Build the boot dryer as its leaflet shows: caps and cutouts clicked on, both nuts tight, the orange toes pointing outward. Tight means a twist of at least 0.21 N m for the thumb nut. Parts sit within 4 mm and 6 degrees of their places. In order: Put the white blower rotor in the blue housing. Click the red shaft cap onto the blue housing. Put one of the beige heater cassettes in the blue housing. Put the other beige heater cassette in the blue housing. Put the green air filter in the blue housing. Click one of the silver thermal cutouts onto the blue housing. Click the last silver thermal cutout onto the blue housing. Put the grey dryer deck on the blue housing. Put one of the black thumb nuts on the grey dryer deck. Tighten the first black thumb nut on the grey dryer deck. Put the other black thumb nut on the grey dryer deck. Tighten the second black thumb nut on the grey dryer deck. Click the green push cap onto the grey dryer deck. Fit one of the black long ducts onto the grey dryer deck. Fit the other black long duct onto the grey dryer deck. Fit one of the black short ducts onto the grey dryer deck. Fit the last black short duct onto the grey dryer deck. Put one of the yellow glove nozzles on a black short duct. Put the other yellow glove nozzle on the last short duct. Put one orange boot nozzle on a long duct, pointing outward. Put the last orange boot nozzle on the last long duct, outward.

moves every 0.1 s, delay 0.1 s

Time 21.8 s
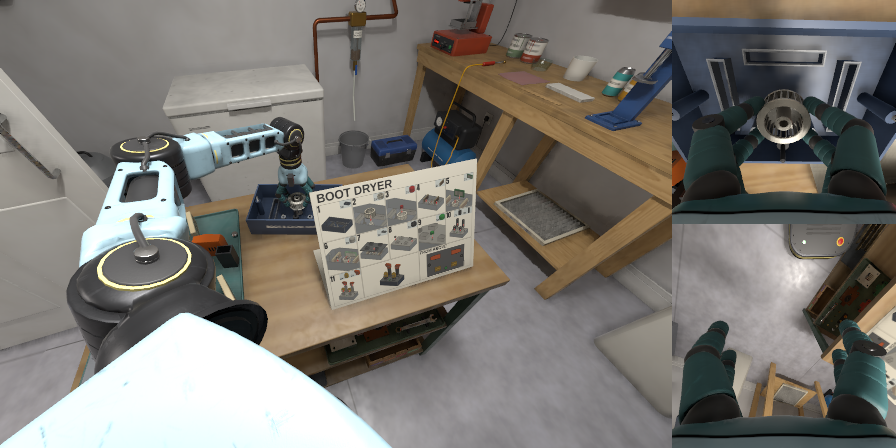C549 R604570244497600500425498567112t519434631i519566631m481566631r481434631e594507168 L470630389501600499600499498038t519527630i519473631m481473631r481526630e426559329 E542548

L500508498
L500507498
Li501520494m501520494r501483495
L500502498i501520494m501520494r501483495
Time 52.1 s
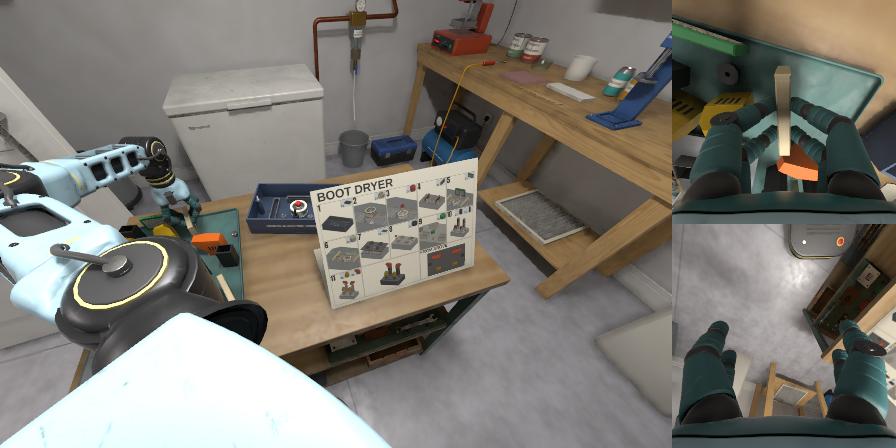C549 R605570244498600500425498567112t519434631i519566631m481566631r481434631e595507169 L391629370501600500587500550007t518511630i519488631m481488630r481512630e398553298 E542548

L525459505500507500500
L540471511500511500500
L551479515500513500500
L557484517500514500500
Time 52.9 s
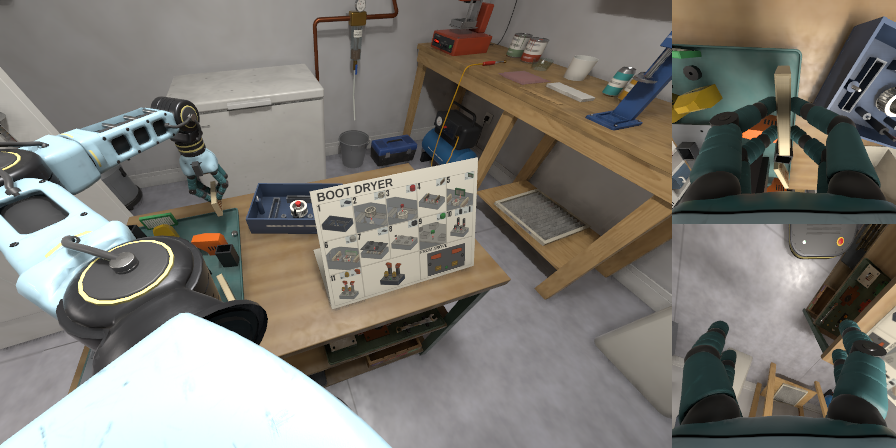C549 R604570244498600500425498567112t519434631i519566631m481566631r481434631e595507169 L417612378500600500596500528007t518511630i519488631m481488630r481512630e400550303 E542548

L561494510500509499500
L562497508500508500500
L563498507501507500500
L563499507501507500500
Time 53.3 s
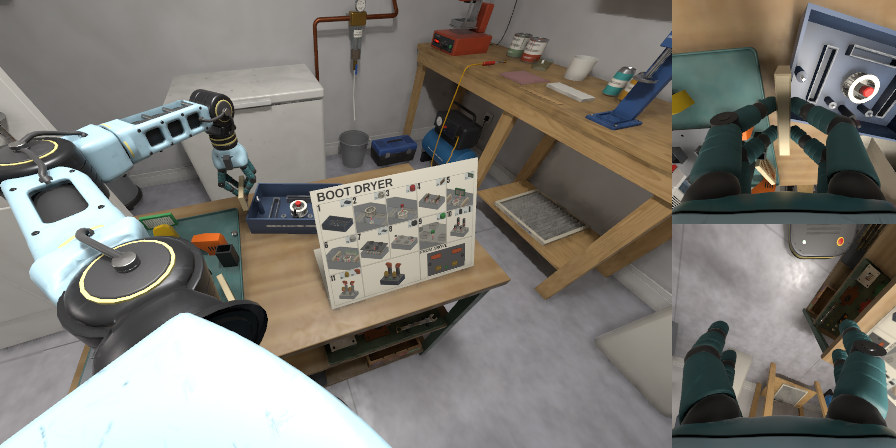C549 R604569244498600500425498567112t519434631i519566631m481566631r481434631e595507169 L436611382500600499598500518007t518511630i519488631m481488630r481512630e405551311 E542548

L563499507501507499500
L563499507500507499500e529501529
L564499507500507499500e533501529
Re500496501 L564499508500507499500e536499529
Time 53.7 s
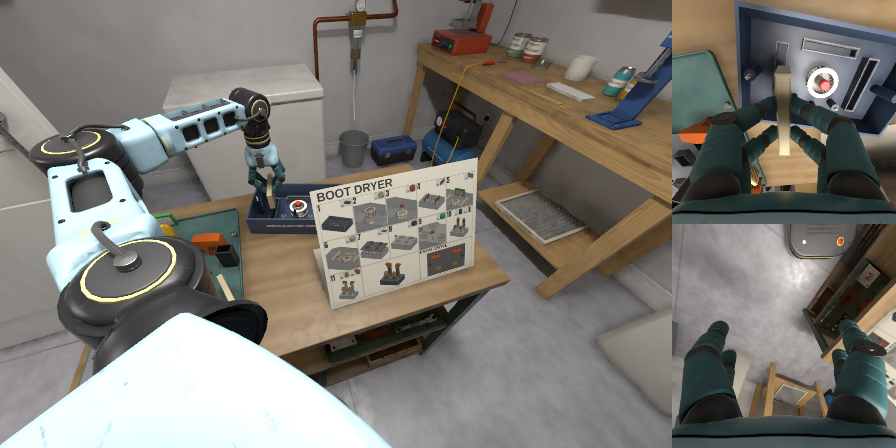C549 R604570244498600500425498567112t519434631i519566631m481566631r481434631e594507168 L455611385500600500599500511007t518511630i519488631m481488630r481512630e413552319 E542548

L564499508500507500500
L563498508501507500500t500482491i500530482
L562498508501507500500
L558504507501506500500
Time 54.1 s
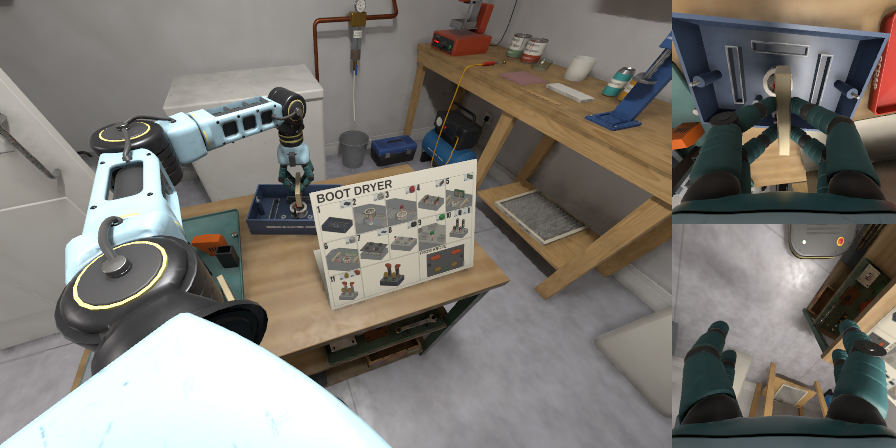C549 R604571244498600500425498567112t519434631i519566631m481566631r481434631e594506168 L475612387500600499600500503007t518511630i519488631m481488630r481512630e425553328 E542548

L550512506501505499500
L534528504
L518541501
L506543500
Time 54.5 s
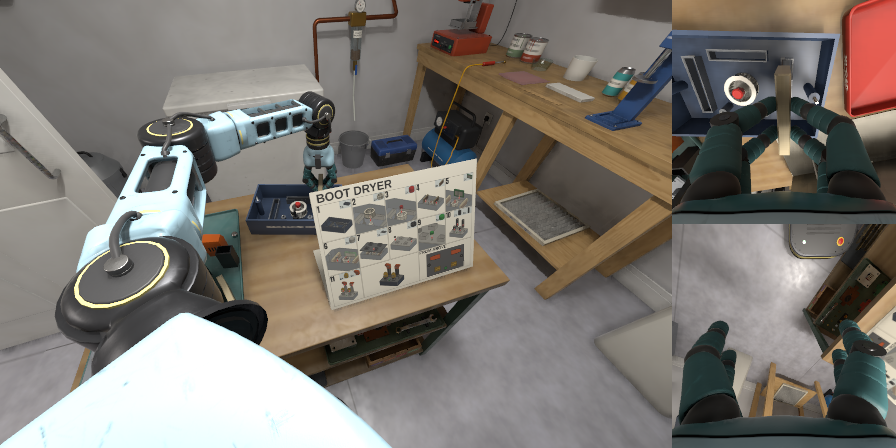C549 R604571244497600500425498567112t519434631i519566631m481566631r481434631e594506168 L490617390500600499600500498007t518511630i519488631m481488630r481512630e437554334 E542548

L500537499
L498523499
hold
hold
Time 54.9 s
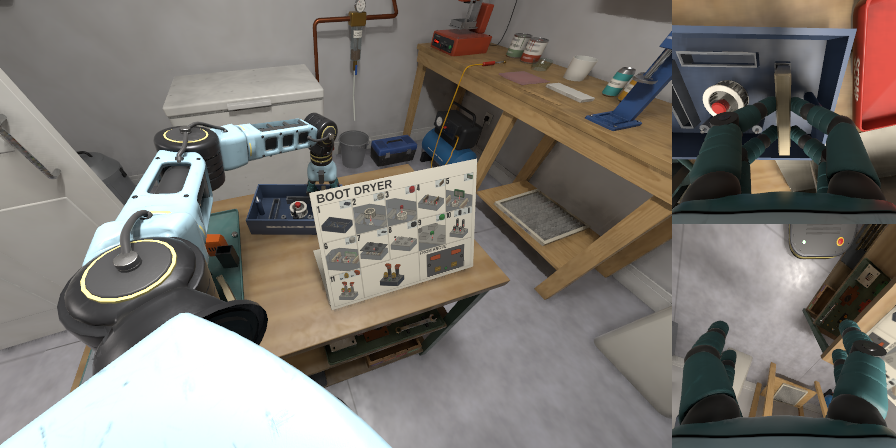C549 R604570244498600500425498567112t519434631i519566631m481566631r481434631e594506168 L491628390501600500600499498007t518511630i519488631m481488630r481512630e440558335 E542548

L500500498
hold
hold
L499500499500501501500
L498501499499502501500
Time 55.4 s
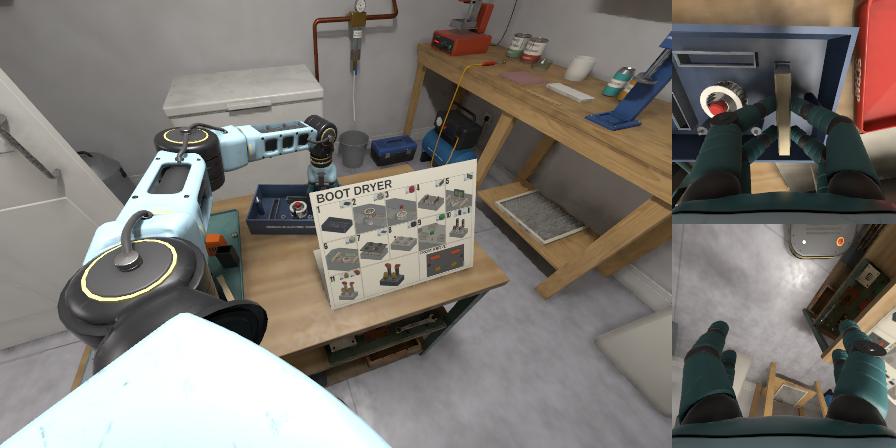C549 R604571244497600500425498567112t519434631i519566631m481566631r481434631e594507168 L491629390501600500600499498007t518511630i519488631m481488630r481512630e440558335 E542548

L498502498499503501500
L497502498499503500500
hold
hold
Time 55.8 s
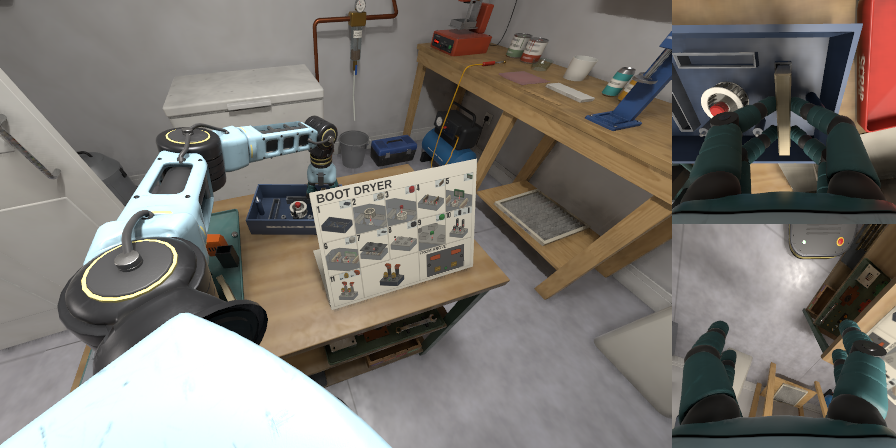C549 R604571244497600500425498567112t519434631i519566631m481566631r481434631e594506168 L490630390500600499600500495007t518511630i519488631m481488630r481512630e440559335 E542548

hold
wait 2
L500500498
L500501498
L500502498
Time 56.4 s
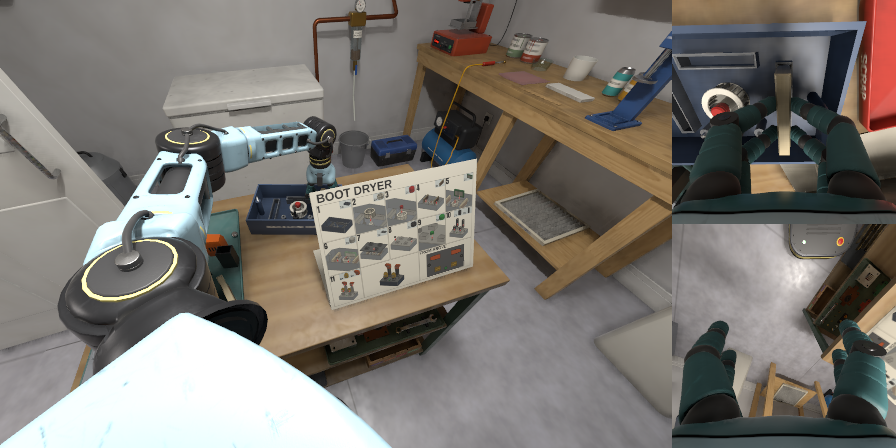C549 R604571244497600500425498567112t519434631i519566631m481566631r481434631e594506168 L490630390500600499600500495007t518511630i519488631m481488630r481512630e440559335 E542548

L500503499
L501503499
L501505499
L500505499
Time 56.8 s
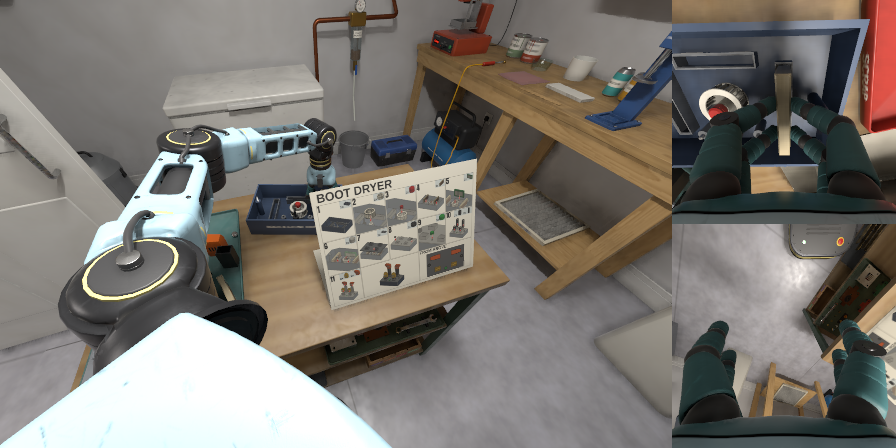C549 R604571244497600500425498567112t519434631i519566631m481566631r481434631e594506168 L490631389500600499600500495007t518511630i519488631m481488630r481512630e440559335 E542548

L500506499
L500506499
L500506499
L500504498
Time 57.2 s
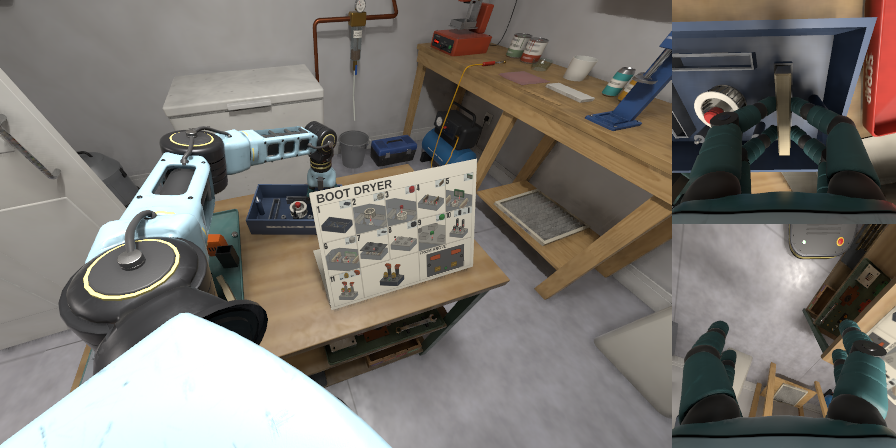C549 R604571244497600500425498567112t519434631i519566631m481566631r481434631e594506168 L490633390500600499600500495007t518511630i519488631m481489630r481512630e441560335 E542548

L500503498
L500502498
hold
hold
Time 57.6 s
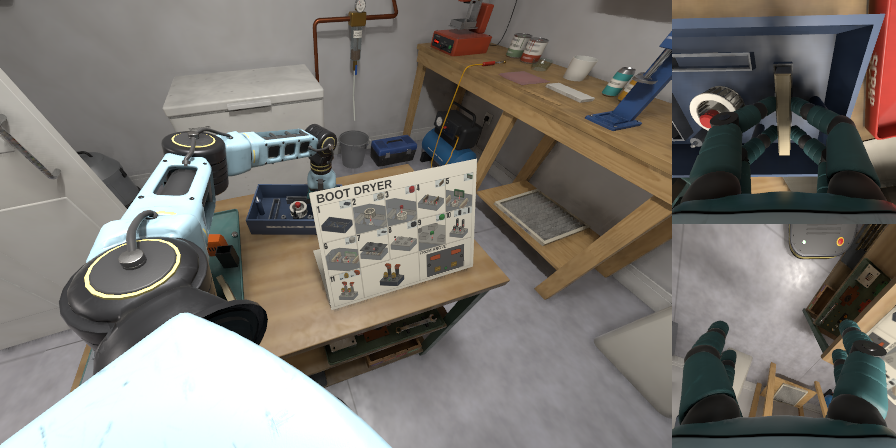C549 R604571244497600500425498567112t519434631i519566631m481566631r481434631e594507168 L490635390500600499600500495007t518511630i519488631m481489630r481512630e441560335 E542548

hold
Lt500487494i500524487m500523488r500478488
L499500499t500495498i500508497m500508497r500492497
Lt500501500i500499500m500499500r500501500
Lt500503500i500497500m500497500r500503500
Lt500505500i500495500m500495500r500505500
Lt500509500i500492500m500491500r500508500
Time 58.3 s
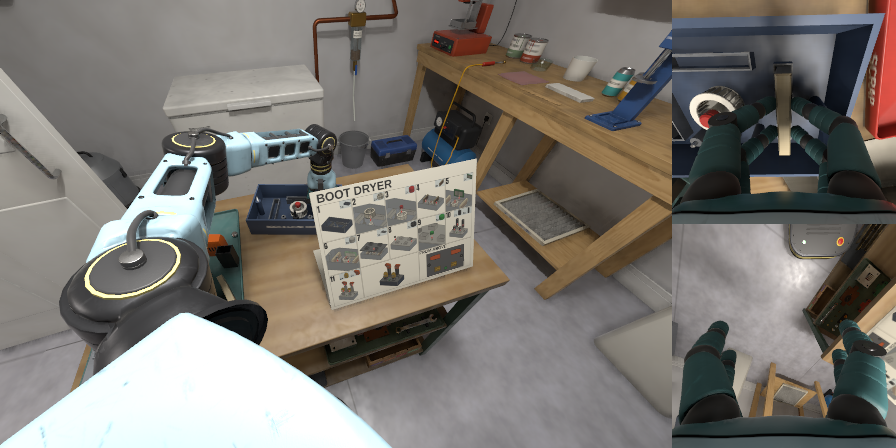C549 R604571244497600500425498567112t519434631i519566631m481566631r481434631e594507169 L490635390500600499600500494013t518514630i519485631m481486631r481515630e441560335 E542548

Lr500508500
L500498498r500504500
Lt500501501i500498500m500498500
Lr500500501
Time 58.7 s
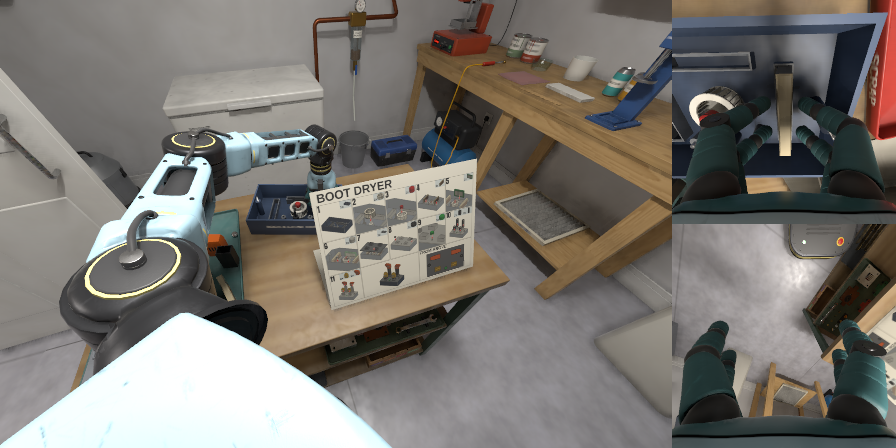C549 R604571244497600500425498567112t519434631i519566631m481566631r481434631e594506168 L490635389500600499600500495028t518522630i519478631m481478631r481522630e441560335 E542548

L500496499
L500487499
L500474499
L499457499
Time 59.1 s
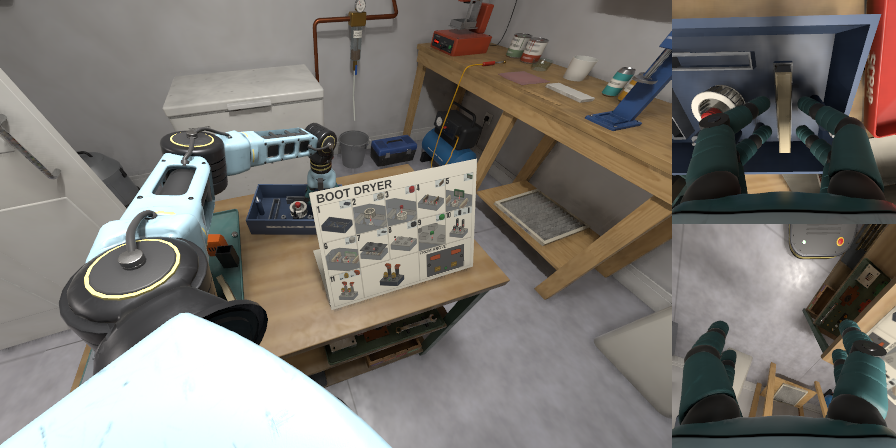C549 R604571244497600500425498567112t519434631i519566631m481566631r481434631e594506168 L490633389500600499600500495027t518522631i519478631m481478631r481522631e441560335 E542548

L498445500
L497437504
L494435510
Re500500500 L492442513e508481503
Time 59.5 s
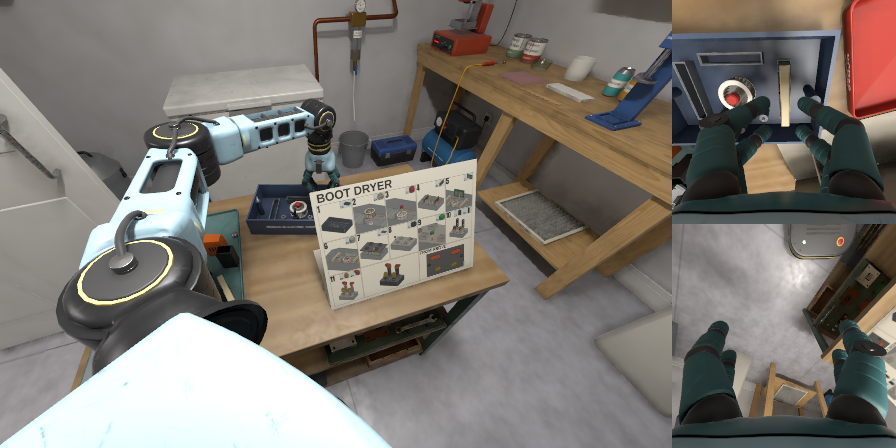C549 R604571244497600500425498567112t519434631i519566631m481566631r481434631e594507168 L490617390501600499600499495027t518522631i519478631m481478631r481522631e438556335 E542548

L491452514
L493468510
hold
hold
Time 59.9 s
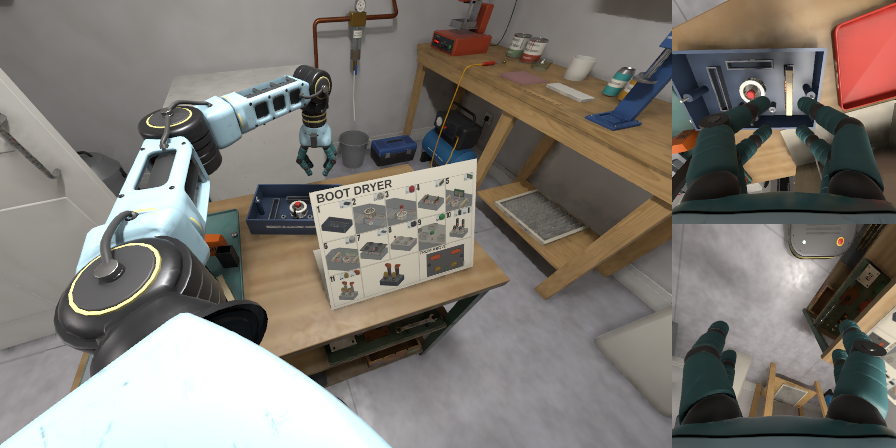C549 R604570244497600500425498567112t519434631i519566631m481566631r481434631e594506168 L487603394501600499600499495027t518522631i519478631m481478631r481522631e439551335 E542548

hold
hold
hold
B497500500
B489501500
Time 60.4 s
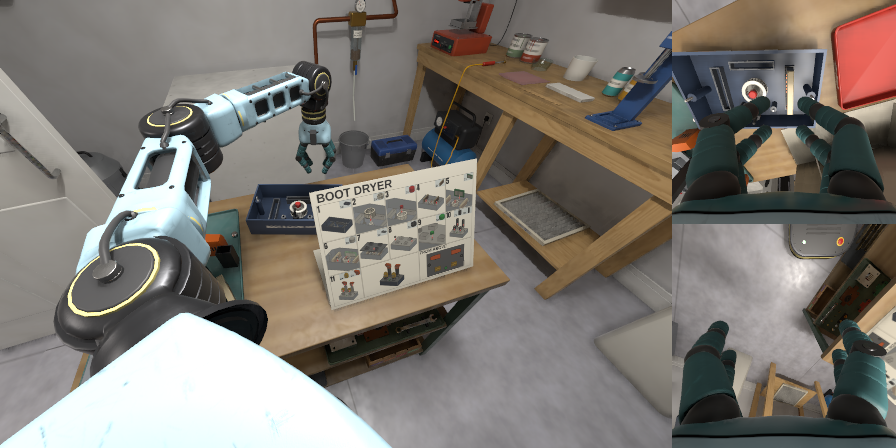C549 R604570244497600500425498567112t519434631i519566631m481566631r481434631e594506168 L487602395500600499600500495027t518522631i519478631m481478631r481522631e440550335 E542548

B477503500
L497498496500500500500 B465504500
B454505500
B445506499
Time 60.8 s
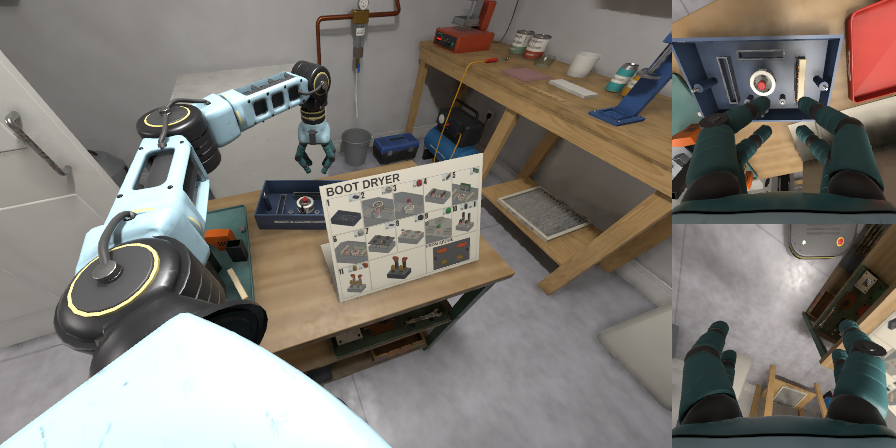C549 R603570243497600500425498566112t519434631i519566631m481566631r481434631e595506168 L486602394500600499600500495027t518522631i519478631m481478631r481522631e440550335 E542548

B438507499
B434508500
B432508500
B433508500
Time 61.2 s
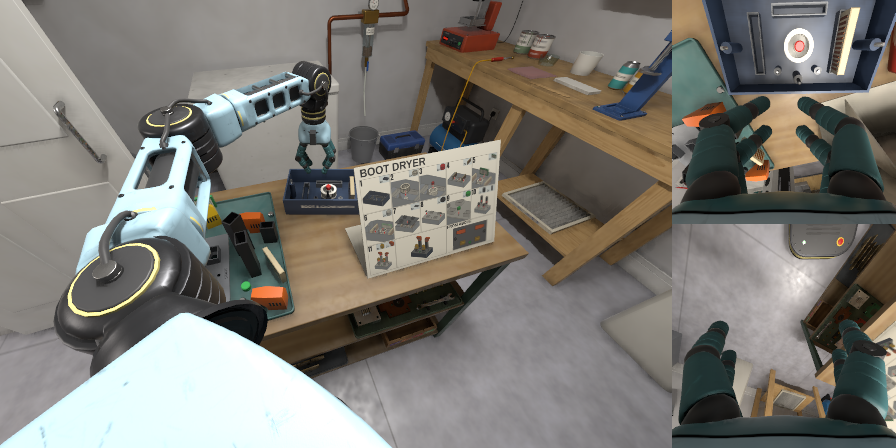C549 R604570244497600500425498567112t519434631i519566631m481566631r481434631e596506170 L487602394500600498600500494027t518522631i519478631m481478631r481522631e442550337 E542548

B436507499
B441507500
B449506500
B459505500
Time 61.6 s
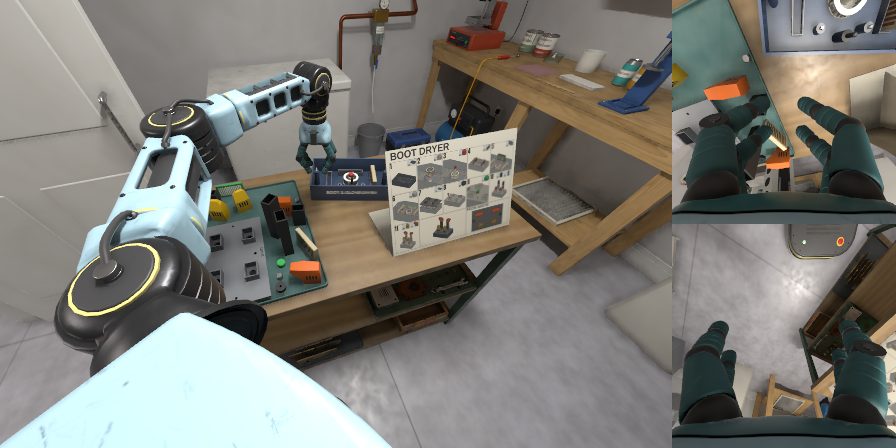C548 R604570244498600500425498567112t519434631i519566631m481566631r481434631e597506171 L487602395500600499600500494027t518522631i519478631m481478631r481522631e443550338 E542548

B470503499
L502500501 B482502500
hold
hold
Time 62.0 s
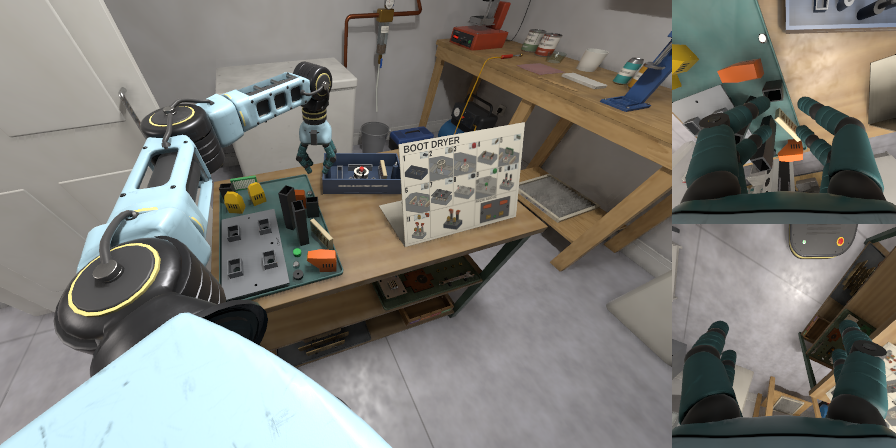C548 R605570245498600500425498567112t519434631i519566631m481566631r481434631e595506170 L488602395500600499600500494027t518522631i519478631m481478631r481522631e442550337 E542548

hold
hold
hold
hold
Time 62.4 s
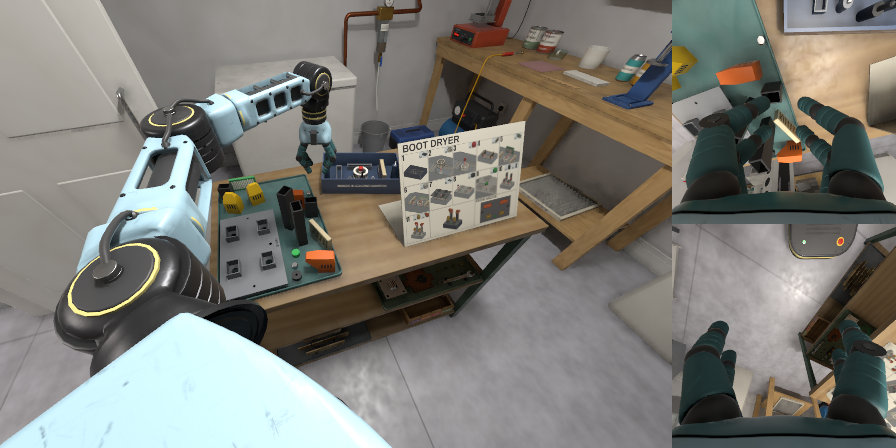C549 R604571244497600500425498566112t519434631i519566631m481566631r481434631e594506168 L487602395500600498600500494027t518522631i519478631m481478631r481522631e440550335 E542548

hold
hold
L503500493501496500500i500501500m500501500r500499500
L504500484503492500500
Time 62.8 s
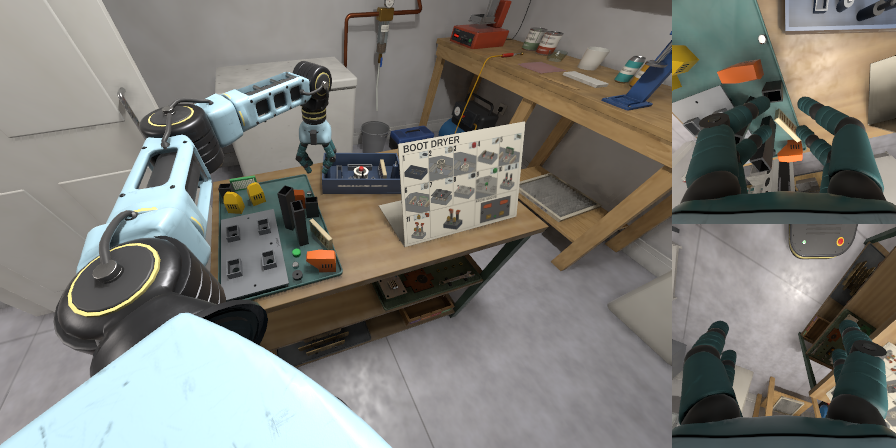C549 R604570244497600500425498567112t519434631i519566631m481566631r481434631e594506168 L487602395500600498600500495027t518522631i519478631m481478631r481522631e440550335 E542548

L507500472504486501500
L510500464506481501500
L513500458506478501500
L515501455506476501500
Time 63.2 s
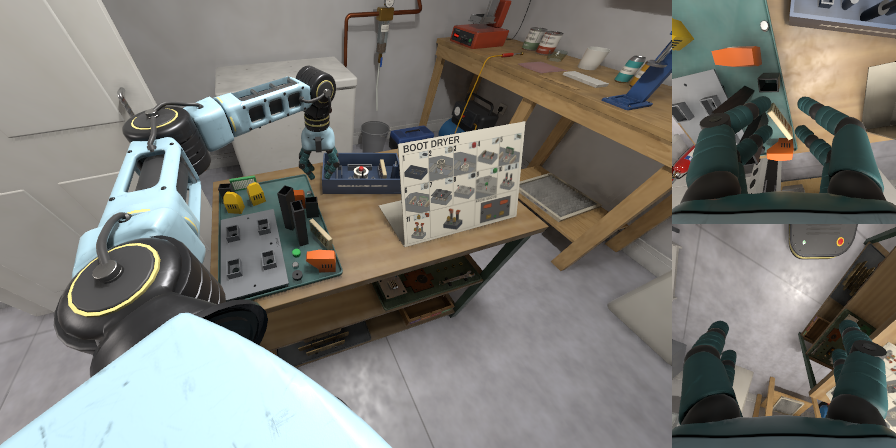C549 R604570244497600500425498567112t519434631i519566631m481566631r481434631e594506168 L490602387499600504600501509027t518522631i519479631m481479631r481521631e435550334 E542548

L515501454506476501500
L514503454506475501500
L509510456506476502500
L504519459506477503500
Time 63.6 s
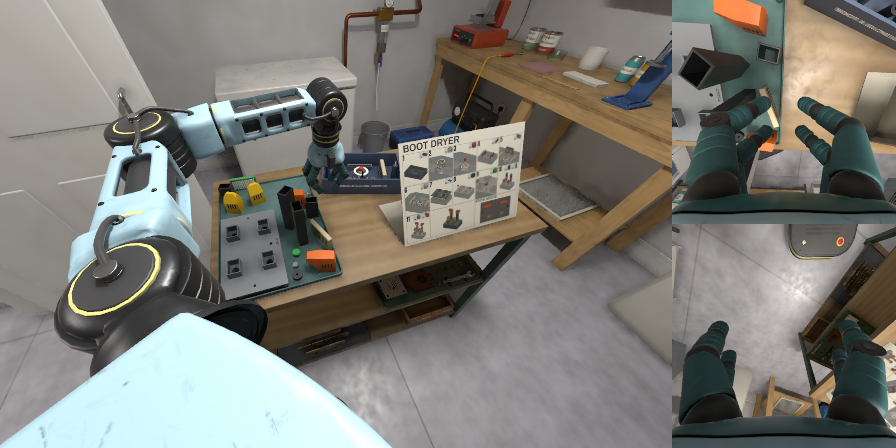C549 R604570244497600500425498567112t519434631i519566631m481566631r481434631e594506169 L494603374496599511594500535027t518522631i519479631m481479631r481521631e430551331 E542548

L497529463506479503500
L492536467505481503500
L492543475504486502500
L494547483
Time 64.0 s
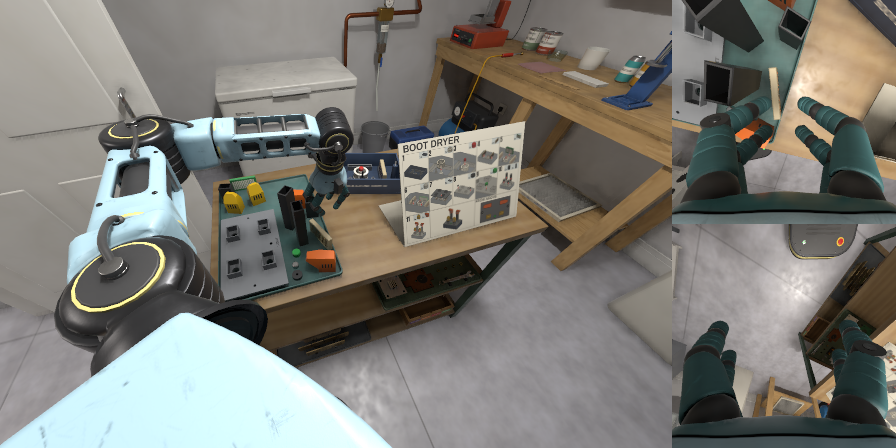C549 R604570244497600500425498567112t519434631i519566631m481566631r481434631e594506169 L494612363490598516583500555027t518522631i519479631m481479631r481521631e427552330 E542548

L497543491501496501500
L499535495
L499521498
hold
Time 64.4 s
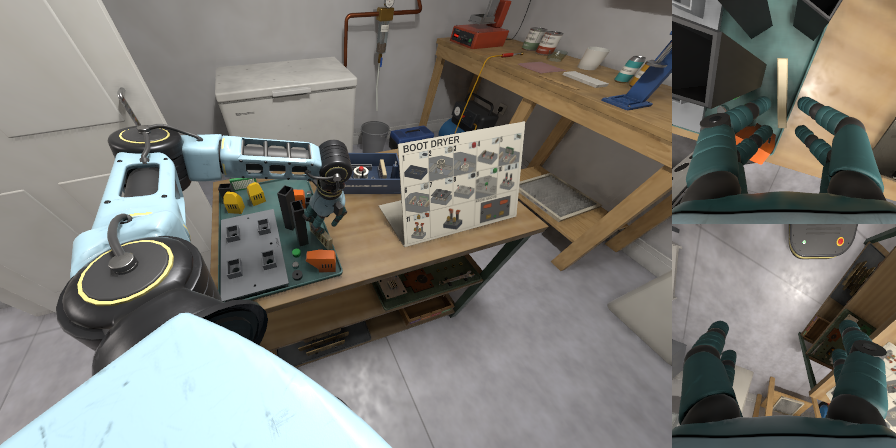C549 R604570244497600500425498567112t519434631i519566631m481566631r481434631e594506169 L493625360488598516580500560027t518522631i519479631m481479631r481521631e427555330 E542548

hold
hold
hold
hold
L500506497
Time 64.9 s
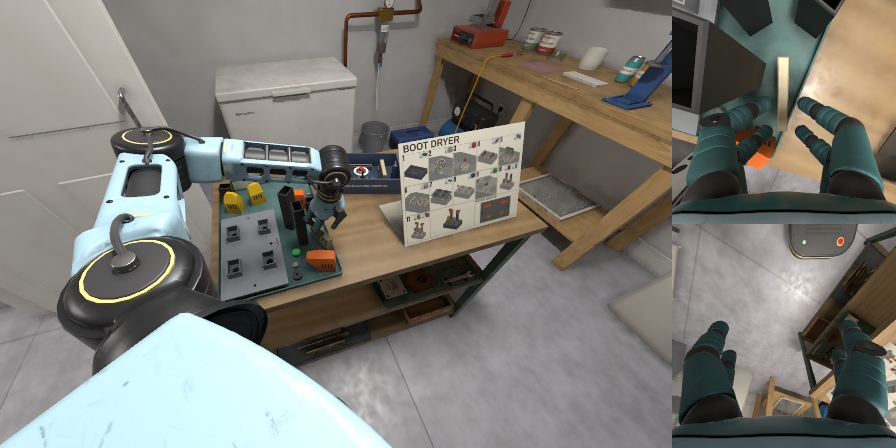C549 R604570244497600500425498567112t519434631i519566631m481566631r481434631e594506169 L493626360488598516580500560027t518522631i519479631m481479631r481521631e428556330 E542548

L499513496
L499520495
L499523497
L499523498e506502503
